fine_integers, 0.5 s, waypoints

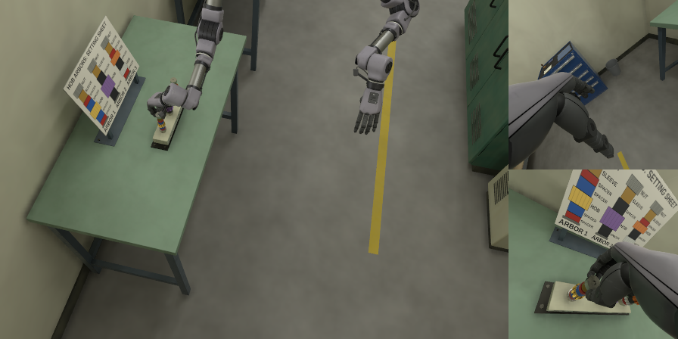R 501 -393 160, 1 0 -100, -34 -94 0, 21, tips 10 29 124, 22 64 125, 5 65 125, -11 40 61, -27 38 55. L 409 432 305, 0 0 -100, -100 0 0, 96, tips 15 12 123, 26 -105 124, 5 -106 125, -16 -106 122, -40 -102 103. Base. Camera 1511 223 1677, -49 -9 -87, -23 97 3
50084,-39288,16026,30912,-5436,164,2068,996,2878,12405,2194,6360,12515,500,6532,12516,-1141,4002,6064,-2718,3790,5542,40859,43195,30515,-22208,22196,-11,9600,1504,1198,12309,2592,-10544,12443,500,-10620,12530,-1612,-10633,12169,-3972,-10203,10318,0,0,0

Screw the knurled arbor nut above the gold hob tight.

49861,-39257,16041,29266,-11381,44,545,2253,6305,10975,2107,4709,11945,500,4920,11832,-1146,4120,5693,-2721,3898,5269,40790,43199,30499,-22215,22204,-6,9600,1501,1195,12310,2592,-10540,12445,500,-10616,12531,-1611,-10632,12169,-3972,-10201,10319,-21,10,-2
